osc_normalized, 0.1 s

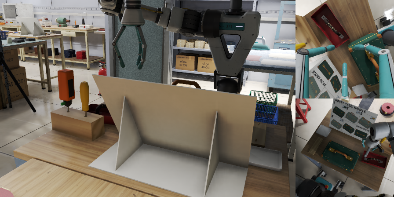R 491 -274 1010, 0 1 -100, -57 82 1, 64, tips 0 -39 200, 33 19 199, -33 19 199. Camera 1371 243 1222, -84 -43 -32, -46 89 1

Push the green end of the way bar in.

[0.061, -0.060, 0.017, 0.004, 0.000, 0.095, 0.26, 0.000, 0.000, 0.000, 0.000, 0.000, 0.000, 0.000, 0.000, 0.000]
